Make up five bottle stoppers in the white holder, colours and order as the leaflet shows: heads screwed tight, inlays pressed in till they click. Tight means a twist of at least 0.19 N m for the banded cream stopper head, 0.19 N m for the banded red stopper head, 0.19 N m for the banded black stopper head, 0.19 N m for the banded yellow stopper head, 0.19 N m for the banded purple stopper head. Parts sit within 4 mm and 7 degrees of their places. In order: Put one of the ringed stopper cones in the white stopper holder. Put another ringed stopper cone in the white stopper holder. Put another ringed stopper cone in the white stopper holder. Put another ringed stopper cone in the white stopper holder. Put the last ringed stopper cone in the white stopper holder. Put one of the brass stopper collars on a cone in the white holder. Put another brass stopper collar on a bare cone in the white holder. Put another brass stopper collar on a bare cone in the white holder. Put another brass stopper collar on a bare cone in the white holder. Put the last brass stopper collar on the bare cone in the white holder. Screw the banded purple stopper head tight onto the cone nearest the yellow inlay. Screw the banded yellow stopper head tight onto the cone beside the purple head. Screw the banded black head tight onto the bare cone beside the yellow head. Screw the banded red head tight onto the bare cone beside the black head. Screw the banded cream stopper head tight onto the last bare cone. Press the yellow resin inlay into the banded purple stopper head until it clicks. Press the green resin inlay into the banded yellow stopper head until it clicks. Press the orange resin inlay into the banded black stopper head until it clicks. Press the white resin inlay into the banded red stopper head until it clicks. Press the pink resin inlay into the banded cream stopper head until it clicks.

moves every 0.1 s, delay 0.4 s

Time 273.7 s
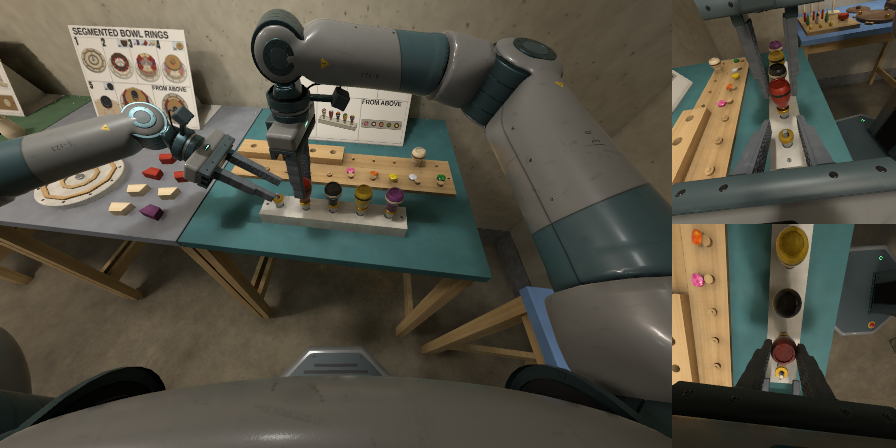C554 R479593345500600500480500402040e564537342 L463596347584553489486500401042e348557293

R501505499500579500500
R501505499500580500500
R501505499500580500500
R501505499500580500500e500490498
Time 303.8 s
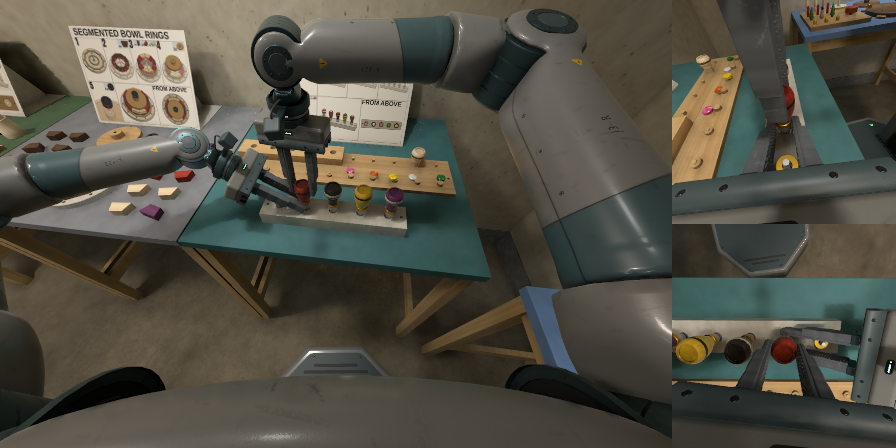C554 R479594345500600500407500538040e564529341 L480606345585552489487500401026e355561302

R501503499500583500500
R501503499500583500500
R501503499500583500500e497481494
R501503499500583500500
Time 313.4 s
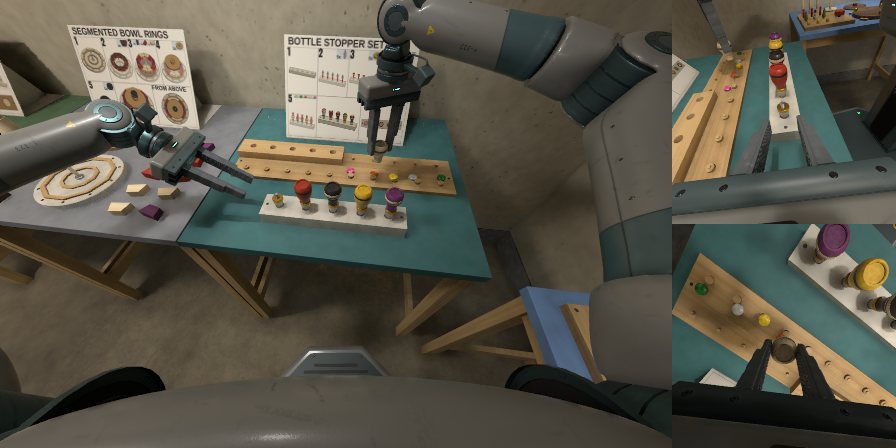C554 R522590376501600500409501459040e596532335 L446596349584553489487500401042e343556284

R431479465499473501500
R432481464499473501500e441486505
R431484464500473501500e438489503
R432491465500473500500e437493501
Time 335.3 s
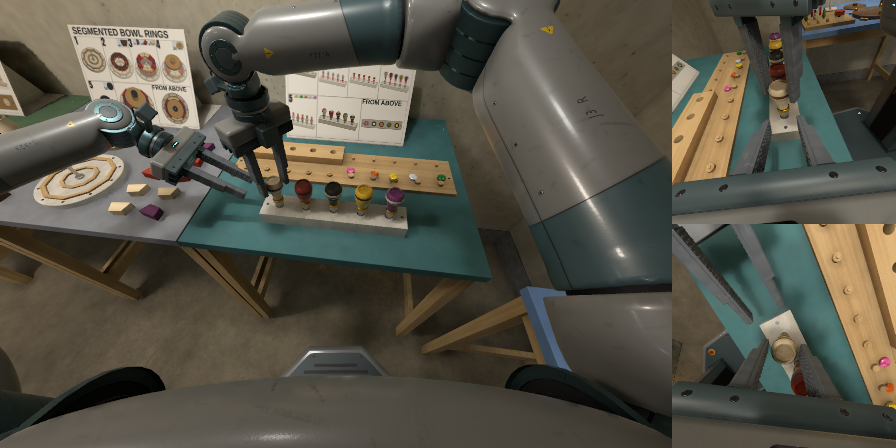C554 R462594347500600500551500586050e547521338 L446596349584553489487500401042e344556284

R501500499500418500500
R501499499500420500500
R501500499500421500500
R501499499500421500500
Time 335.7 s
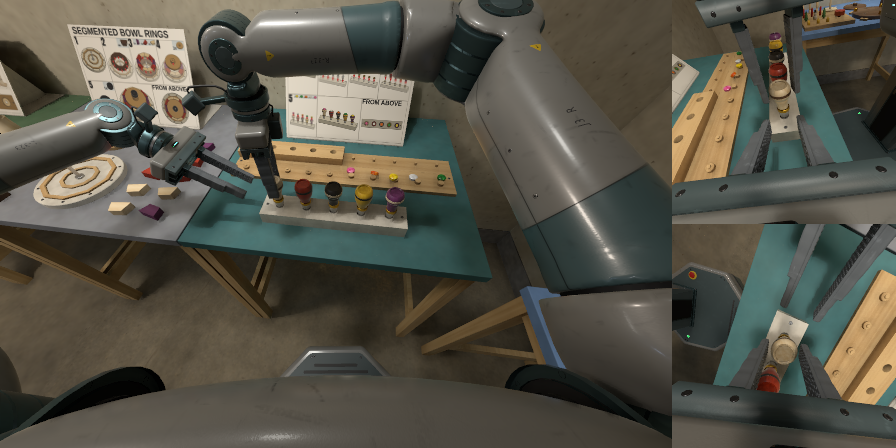C554 R462594347500600500477500597050e547525339 L446596349584553489487500401042e344556284

R501499499500421500500e497511502
R501499499500421500500
R501499499500421500500
R501500499500421500500
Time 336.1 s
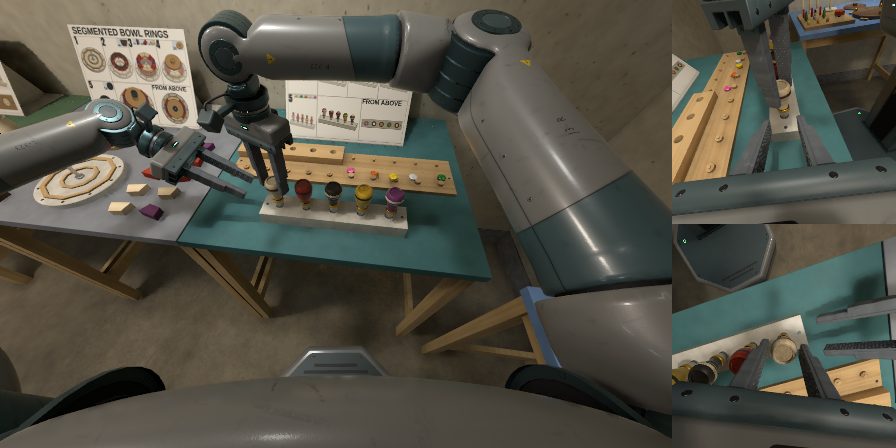C554 R462594347500600500411500546050e547529340 L446596349584553489487500401042e344556284

R501499499500421500500
R501499499500421500500
R501499499500431500500
R501499499500450500500
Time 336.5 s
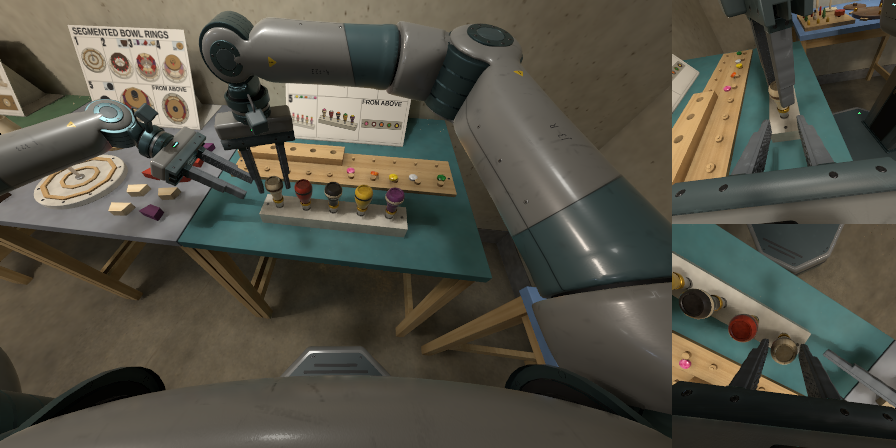C554 R462594347500600500410500456050e547534341 L446596349584553489487500401042e344556285

R500499499500470500460
R501499499501486500460
R501499499501494500460
R501499499501498500490
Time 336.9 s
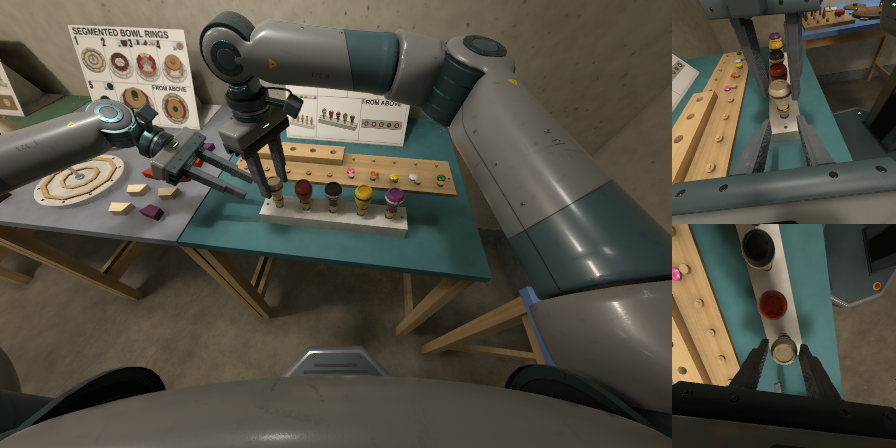C554 R462594347500600500464500407050e547536341 L446596349584553489487500401042e344556284

R501499499500500500490
R501499499500500500490
hold
hold
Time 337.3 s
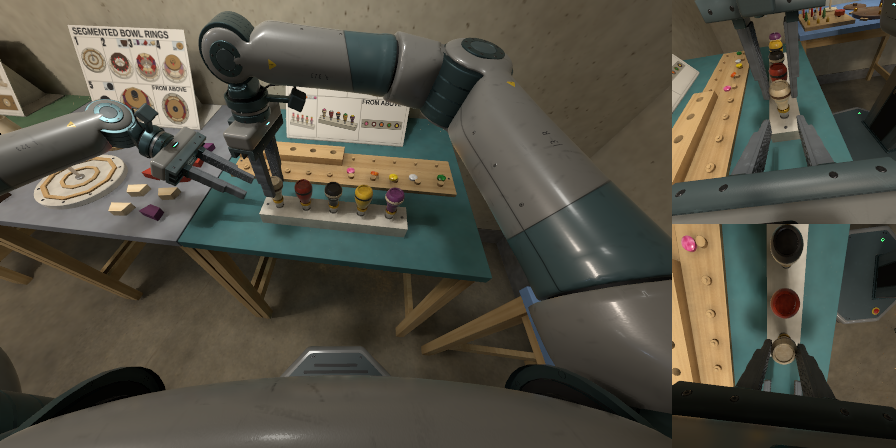C554 R462594347500600500476500403040e547536341 L446596349584553489487500401042e344556284

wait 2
R501502499500523500500
R501504499500547500500
R501505499500567500500
R501505499500575500500e500494499
R501505500500578500500
R501505500500579500500
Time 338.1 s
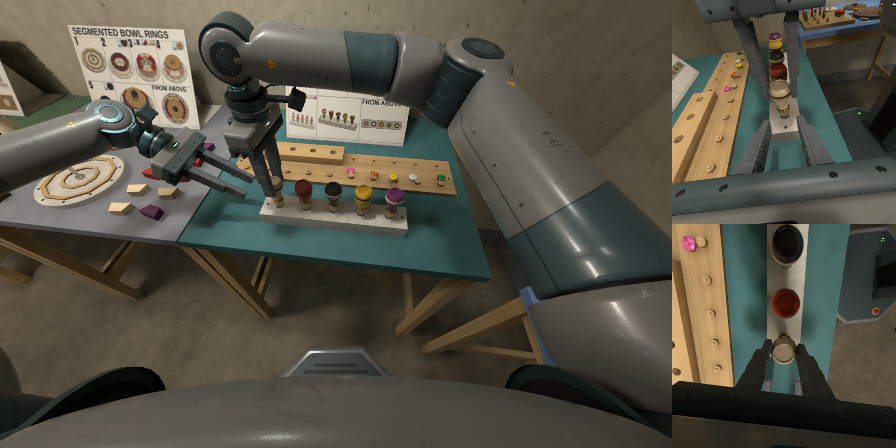C554 R462594347500600500473500404040e547536341 L446596349584553489487500401042e344556285

R501505499500580500500
R502505499500580500500
R502505499500580500500
R502505499500580500500
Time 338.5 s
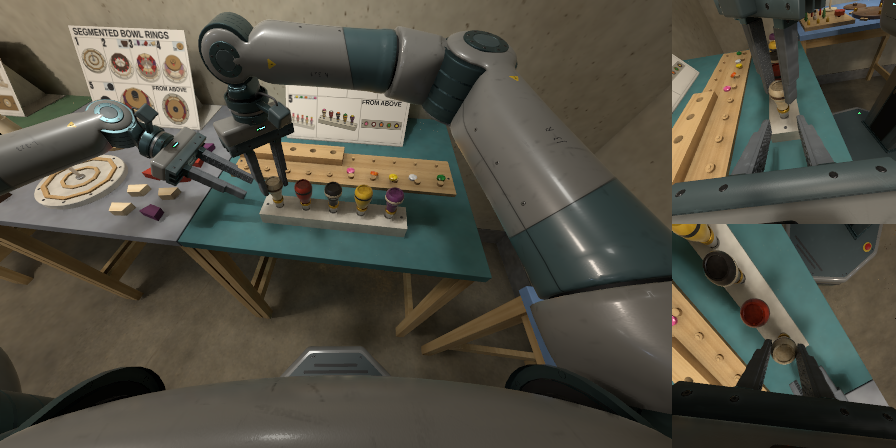C554 R462594347500600500411500455040e547533341 L446596349584553489487500401042e344556285

R501505499500580500500
R501505499500580500500
R501505499500580500500e499490498
R501505499500581500500e499488497
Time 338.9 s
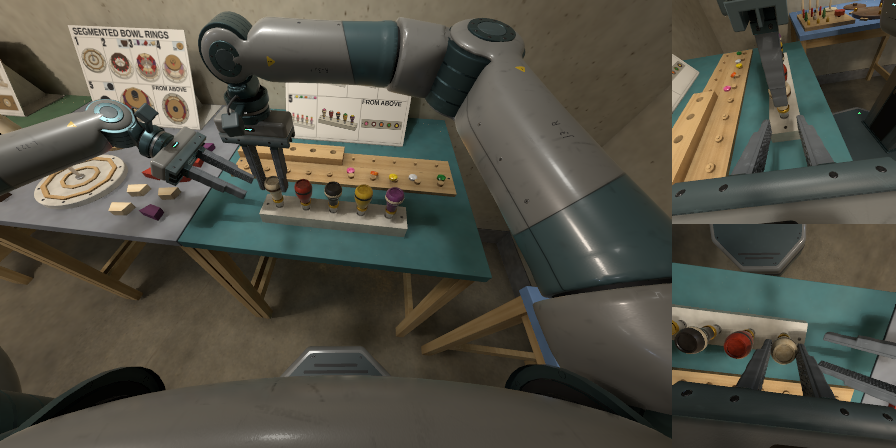C554 R462594347500600500407500536040e547530341 L446596349584553489487500401042e344556285

R501505499500582500500
R501505499500583500500
R501505499500584500500
R502505499500584500500
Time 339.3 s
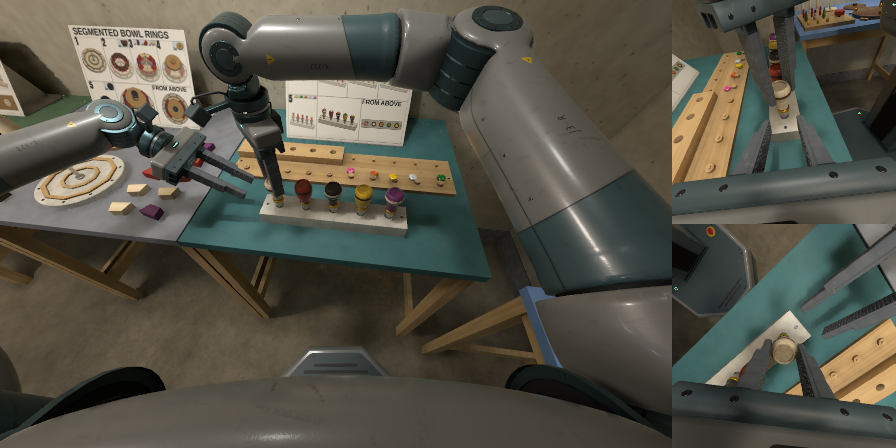C554 R462594347500600500454500589040e547528340 L446596349584553489487500401042e344556285

R502505498500584500500
R501504498500584500500
R501504498500584500500e495482494
R501504499499583500500e494480493
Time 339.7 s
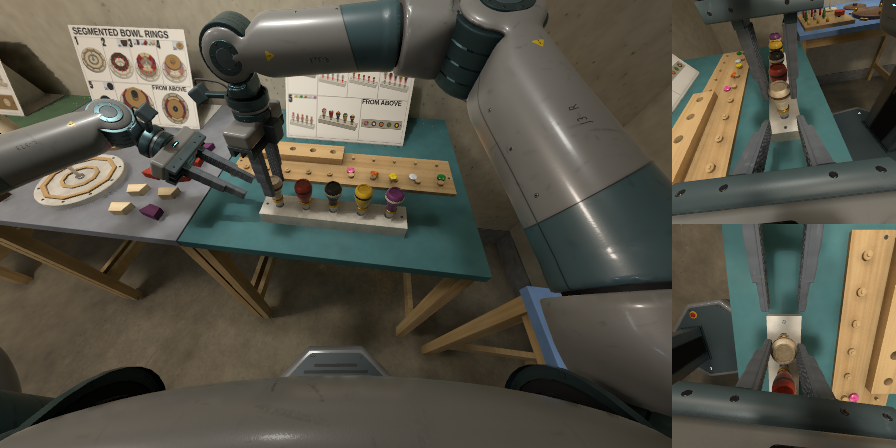C554 R462594347500600500538500593040e547523339 L446595349584553489487500401042e344556285

R501504499499583500500e493481493
R501504499500583500500
R501504499500584499500
R501504499500584500500
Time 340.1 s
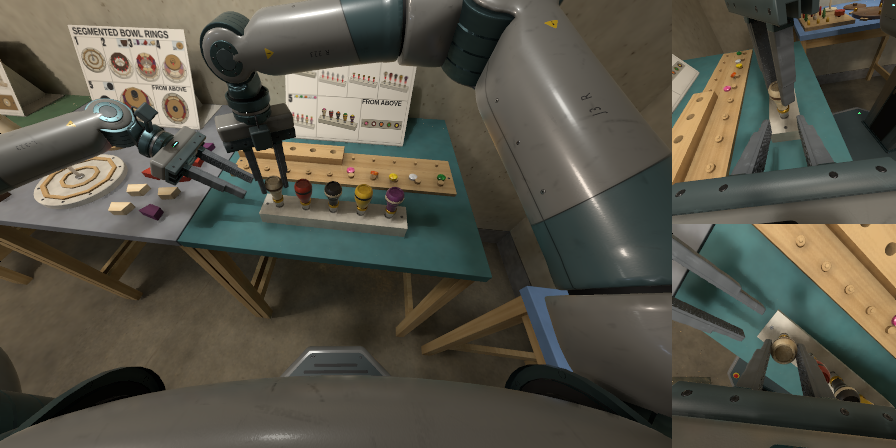C554 R462594347499600500595500530040e547518338 L446595349584553489487500401042e344556285

R502503499500575500500
R502501499500555500500
R502500499500533500514
R501500499500517499510
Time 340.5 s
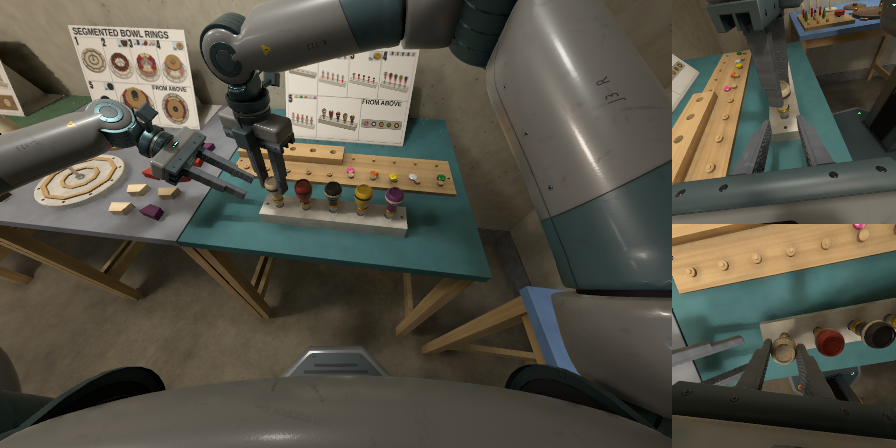C554 R462594347500600500578500437040e545509334 L446596349584553489487500401042e344556285

hold
R501498498500503500500
hold
hold
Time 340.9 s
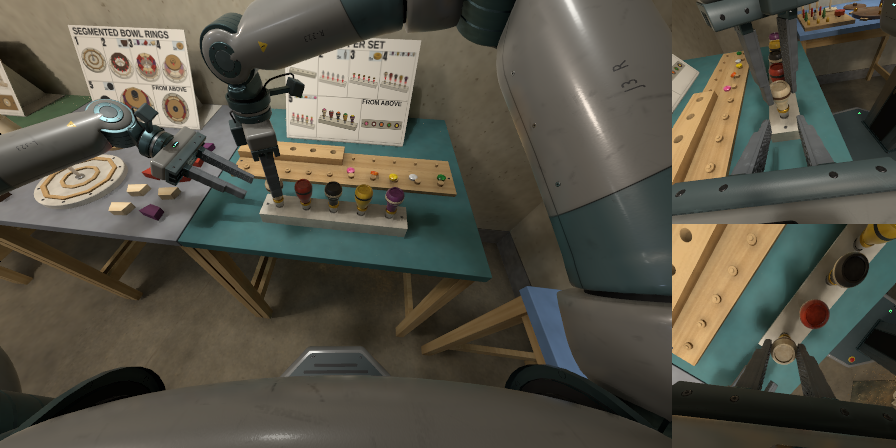C554 R462595347500600500531500405053e544505332 L446596349584553489487500401042e344556285

hold
R501499499
hold
hold
